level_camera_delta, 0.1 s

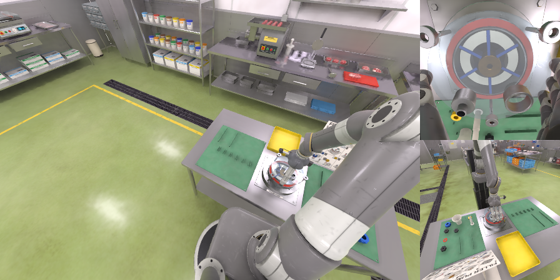R 468 782 369, 2 100 1, 57 -2 82, 152, tips 0 -103 169, 30 98 173, 0 102 171, -30 98 174. Base. Camera 911, 0 80 60, 100 0 0

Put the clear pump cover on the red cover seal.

R500503499500500500500t500527511i500488505m500483507r500486506 B500500500
